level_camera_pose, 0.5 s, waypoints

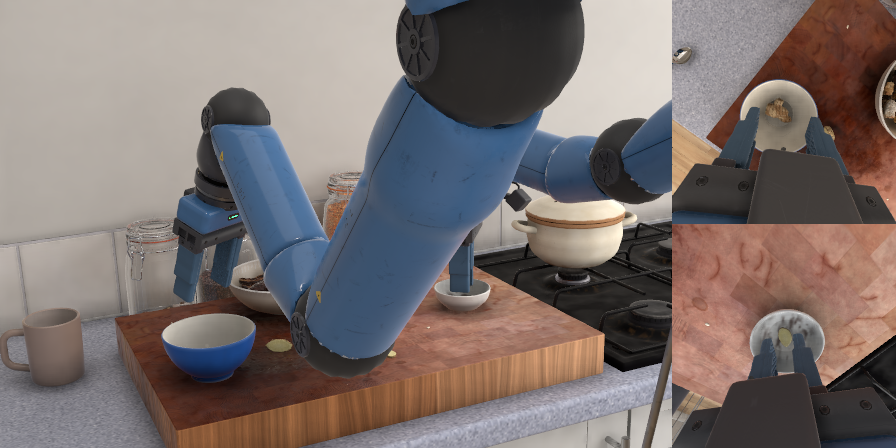R 169 457 1308, 0 100 0, 30 0 96, 22. L -183 374 1104, -27 94 20, 60 0 80, 55. Camera 558, -1 27 96, 100 4 0
R542614577500600500530500596022 L454593526473594520560500580055

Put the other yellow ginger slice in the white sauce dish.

R528607556500600500544500590037
